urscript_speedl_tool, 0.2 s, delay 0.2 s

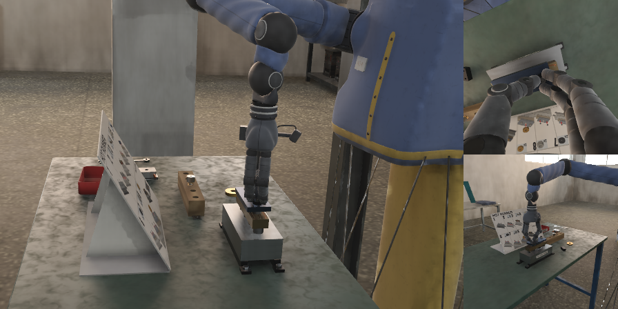R 84 449 1212, 0 100 -1, -18 -1 -98, 0, tips 0 -12 176, 15 11 178, -15 8 177. Base. Camera 604, 2 29 96, 100 -5 0

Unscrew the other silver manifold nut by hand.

speedl(in_tool([-0.004, 0.003, 0.001, -0.02, 0.02, -1.88]), a=5)
rq_move(255)
set_thumb([0.000, 0.006, -0.001])
set_index([0.000, -0.008, 0.000])
set_middle([0.000, -0.010, -0.004])
set_base([0.000, 0.000, 0.00])
